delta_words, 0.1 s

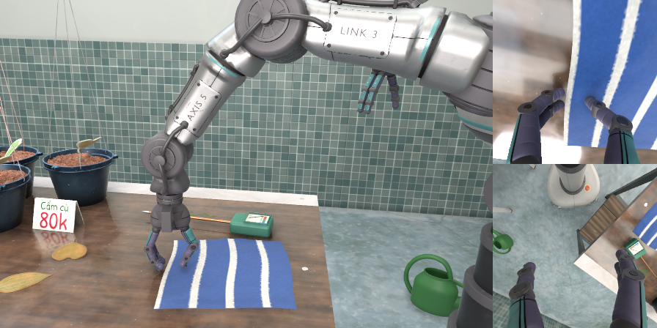R 251 113 753, 0 100 0, -78 0 -62, 83, tips 0 -50 96, 8 49 97, -8 49 97. L -104 327 549, 0 100 1, 100 0 3, 22, tips 0 17 96, 8 -16 97, -8 -16 97. Camera 343, 1 29 96, 100 -3 0

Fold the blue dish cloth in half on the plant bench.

R right 0 L down 6 open 1t500500500i500499500m500499500
